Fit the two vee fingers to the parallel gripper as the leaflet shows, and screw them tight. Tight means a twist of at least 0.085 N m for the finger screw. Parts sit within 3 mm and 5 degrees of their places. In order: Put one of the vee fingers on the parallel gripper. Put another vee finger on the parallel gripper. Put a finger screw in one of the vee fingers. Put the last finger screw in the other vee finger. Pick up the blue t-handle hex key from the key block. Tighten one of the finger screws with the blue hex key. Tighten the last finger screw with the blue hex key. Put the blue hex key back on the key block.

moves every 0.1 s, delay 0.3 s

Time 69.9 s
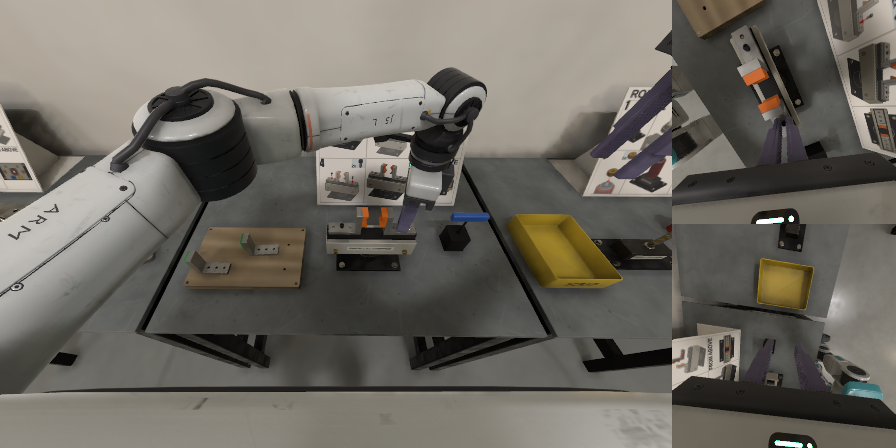C552 R605553322500600501499501400040e627503251 L537600327499600500546501589009e468531299 E500552

L500501501500546500500
L500501501500545500500
L500501501500537500500
L500501501500526500500
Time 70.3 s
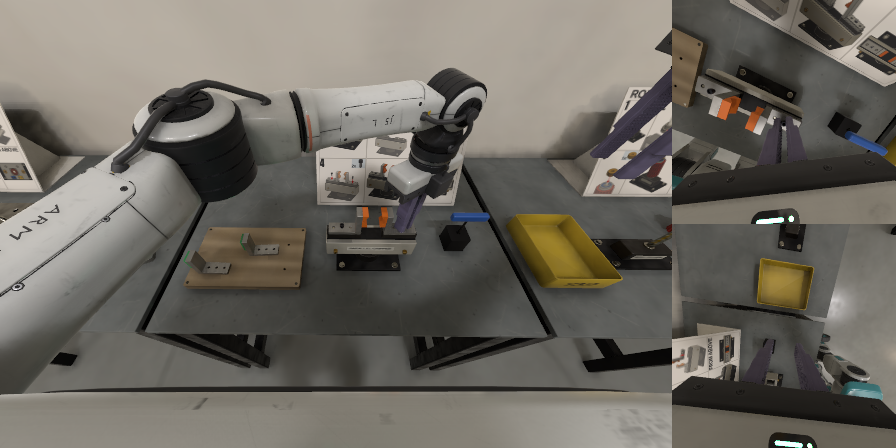C552 R605553322500600501499501400040e627503252 L537600327499600500589501546009e468531299 E500552

L500501501500514500500
hold
hold
hold
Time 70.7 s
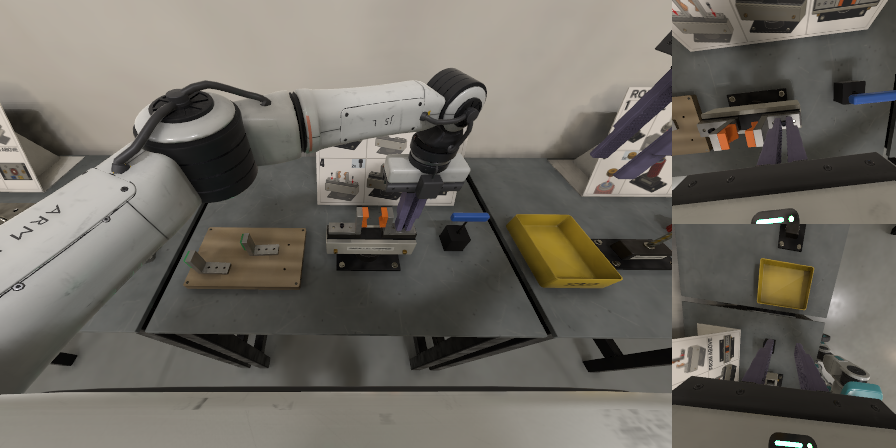C552 R605553322500600501499501400040e627503251 L537600327499600500600501498009e468531299 E500552

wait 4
L500501501500499500507
hold
hold
hold
L501501500
hold
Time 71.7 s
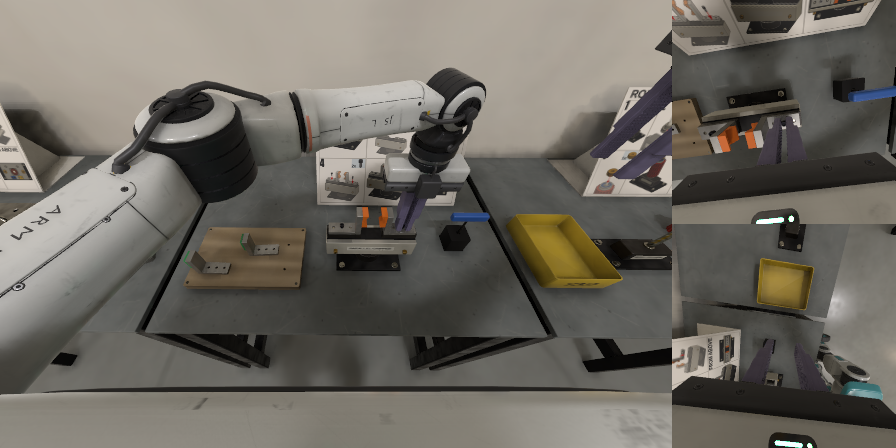C552 R605553322500600501499501400040e627503252 L537600327499600500600501498011e468531299 E500552

hold
hold
L500494500
L500488499
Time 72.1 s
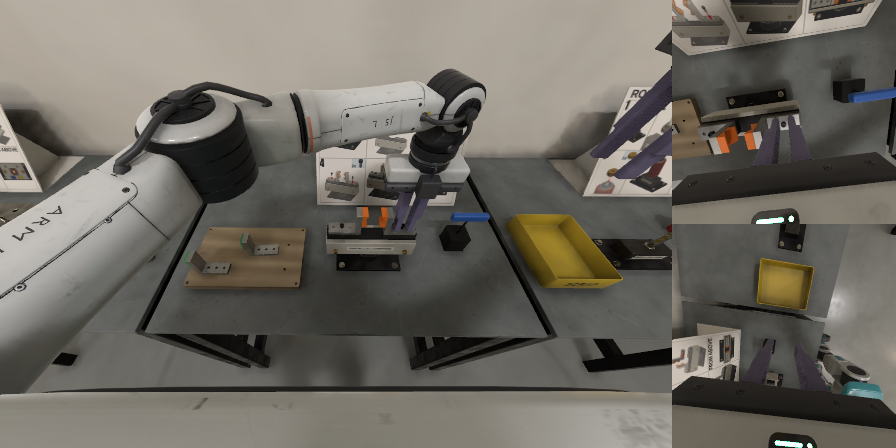C552 R605553322500600501499501400040e627503251 L537600328499600500600501498016e468531299 E500552

L500484493
L499485484
L495490472
L488495464
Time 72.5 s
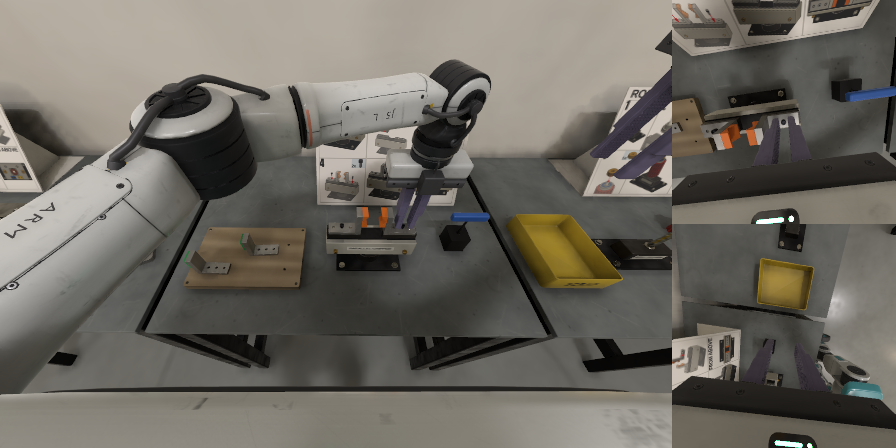C552 R605553322500600501499501400040e627503251 L537596326499600500600501498016e467529299 E500552

L478497468500500500500
R499500501 L469498477
R497502502 L464498486
R494504504 L462497492
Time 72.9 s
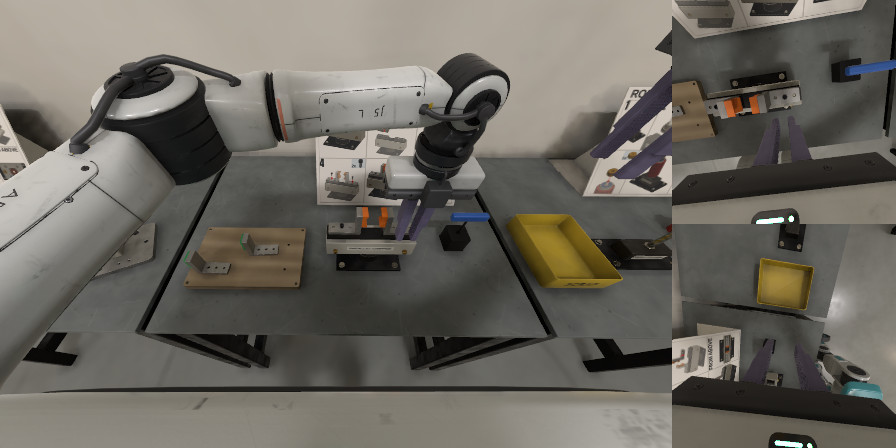C552 R605553322500600501499501400040e627503251 L533593314500600500600500498016e461527301 E500552

R489508506 L461496495
R485512508 L459495497
R483514509e495503512 L457495499
R483515509 L456496499
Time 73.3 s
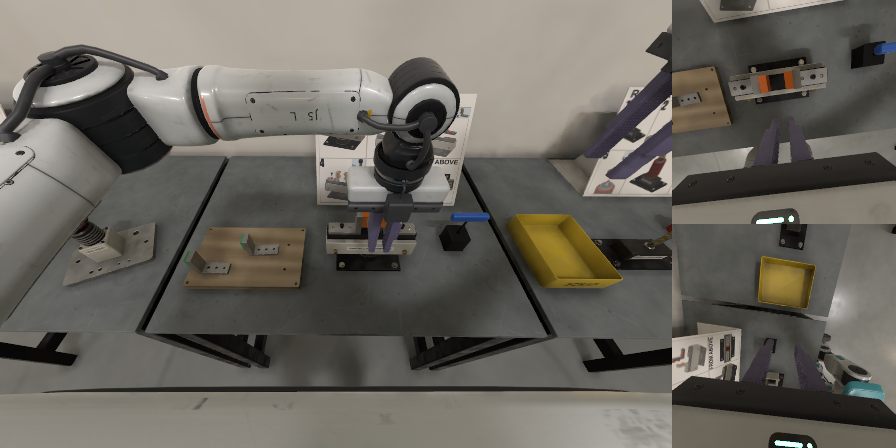C552 R602555323500600501499501400040e626503253 L515591309500600501600500498016e441526304 E500552

R483516509500500500500e496505512 L457496497
R484517508 L459495496
R485518508 L460495496
R486518507 L461494495
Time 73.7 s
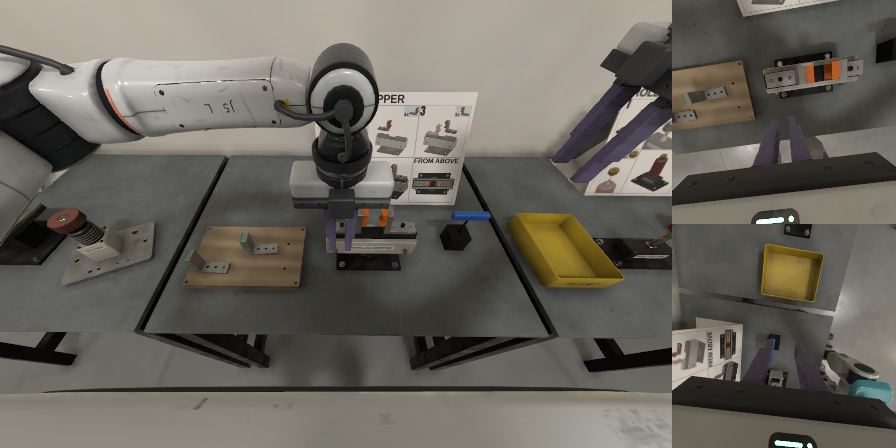C552 R596560327500600500499500400040e625502257 L499589308500600501600500498016e427525303 E500552

R486518507 L461494494
R487519507e498509511 L461494494
R487519506 L461493494
R488520505 L461493494
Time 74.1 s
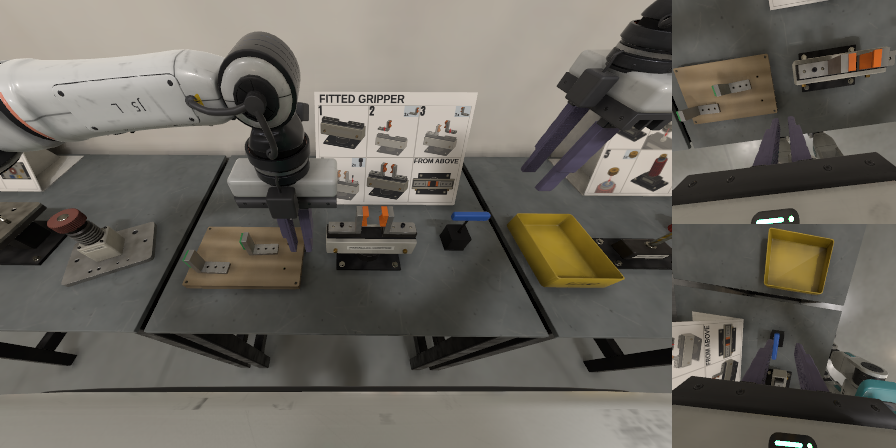C552 R588569330500600500499500400040e622504263 L479586306500600500600500498016e405525296 E500552

R489520504 L460493493
R489521503 L460493493
R490521503 L461493493e469498470
R491522504 L461493493
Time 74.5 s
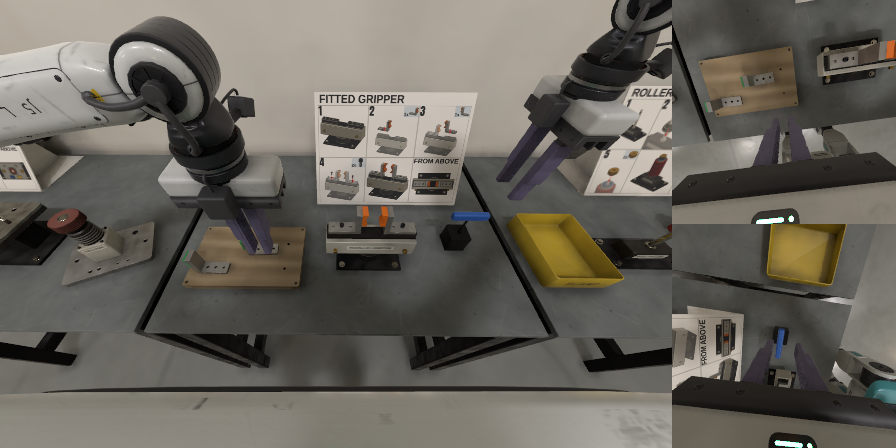C552 R583577333500600500499500400040e621507268 L462583303500600501600500498016e390525286 E500552

R492521503 L464492493
R492520502 L468492494
R495515501 L475494495
R497510501 L484497496
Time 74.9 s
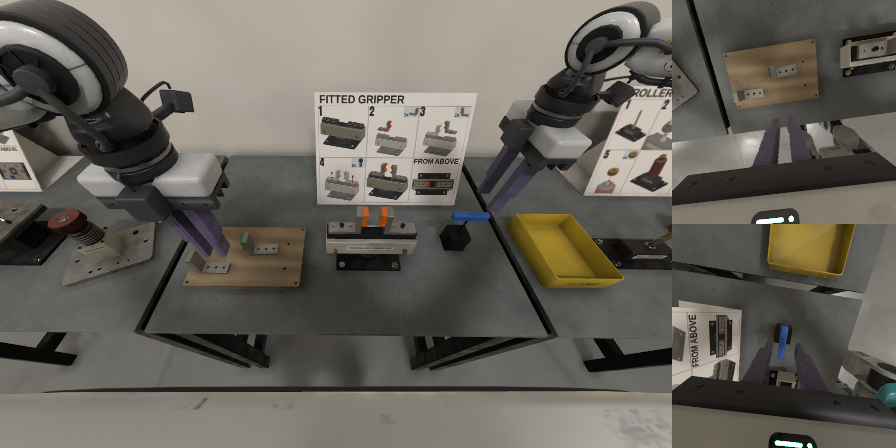C552 R579586334500600500499500400040e620509271 L447580300500600500600500498016e379526275 E500552

R499505501 L492498498
hold
hold
hold
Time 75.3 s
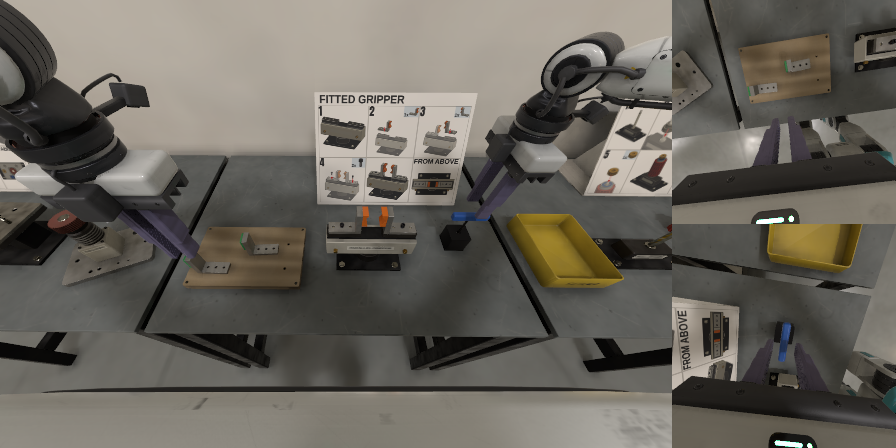C552 R577592335500600500499500400040e619511273 L437578298500600500600500498016e372527265 E500552

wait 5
R499503500500500500497
R499506499500500500504
R500510499
R500513499500501500490
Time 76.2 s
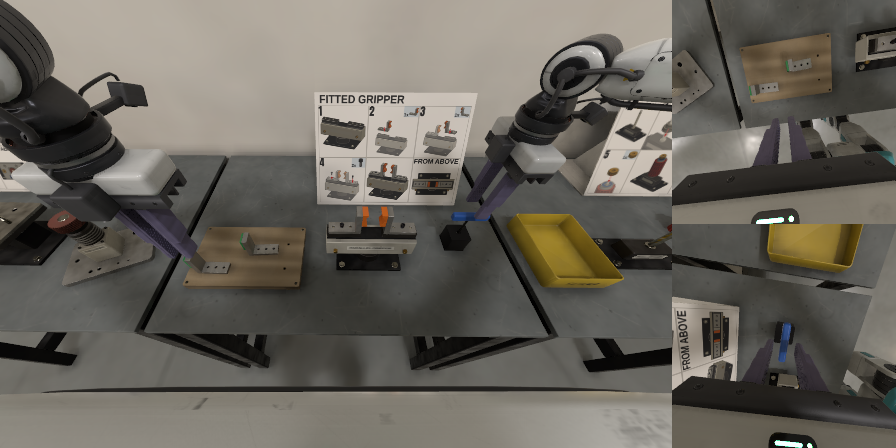C552 R577592335500600500499500400040e619511273 L437578298499600500600501498016e372526265 E500552

R500515499500501500497
R500515500500500500500
R500512500
R500507500
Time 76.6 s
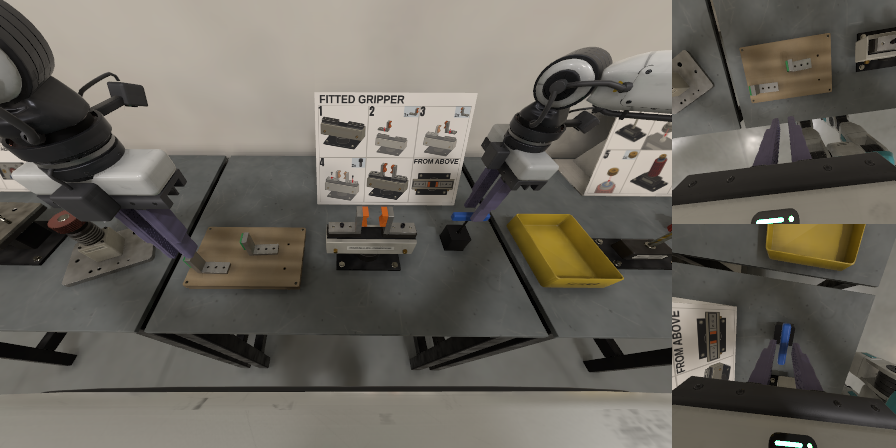C552 R577596334500600500498500400030e619513274 L437578298499600500600501498016e372526265 E500552

R500504500
R500501500500500500497
hold
hold
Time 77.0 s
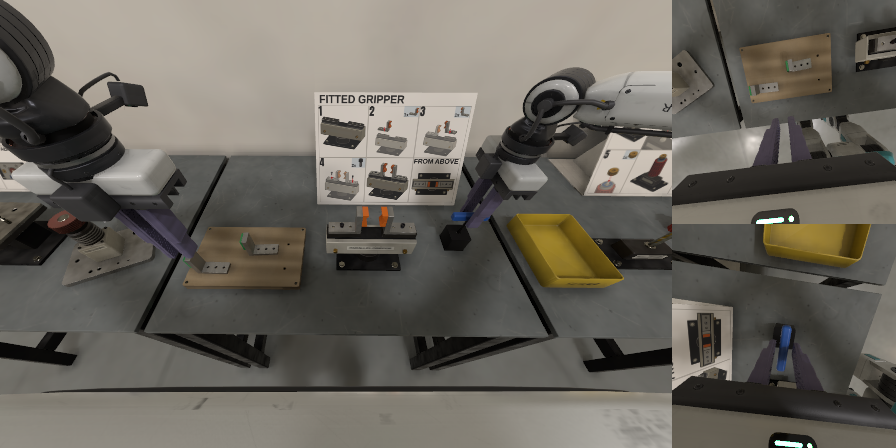C552 R577601334500600500498500400031e619515274 L437578298499600500600501498016e372526265 E500552

hold
hold
hold
hold
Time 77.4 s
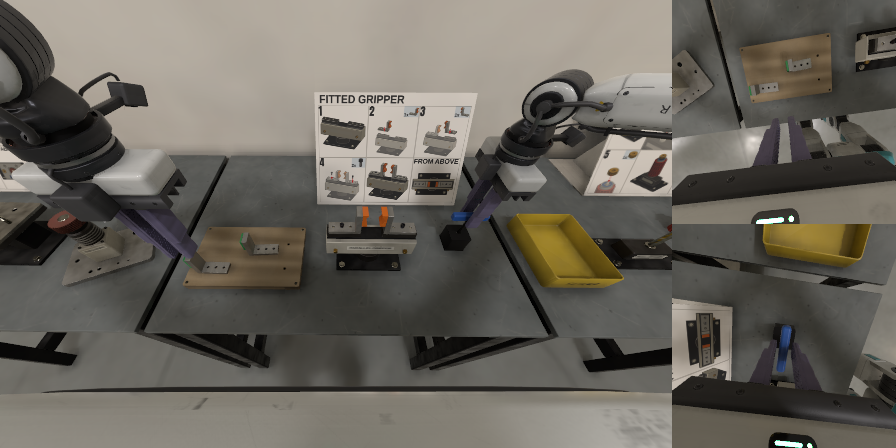C552 R577601334500600500498500400028e619515274 L437578298499600500600501498016e372526265 E500552

hold
hold
hold
R500500500500500500472
R500500501
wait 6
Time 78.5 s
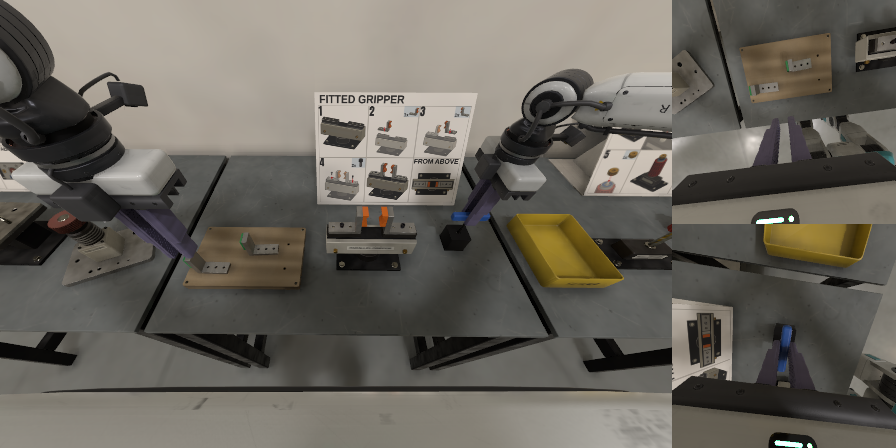C552 R577601334500600500498500400015e619515275 L437578298499600500600501498016e372526265 E500552

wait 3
R500497500
R500492500
R500486500
R500481500
R500477500
R500475500
